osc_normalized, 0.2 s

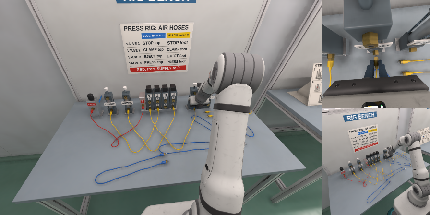R 668 -150 855, 43 1 -90, 1 -100 0, 12. Base. Head -6 40. Camera 8 142 1431, 76 -8 -64, -10 -99 0

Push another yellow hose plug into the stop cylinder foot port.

[0.017, 0.001, -0.003, 0.000, 0.000, 0.000, 1.00, 0.000, 0.000, 0.000, 0.000, 0.000]
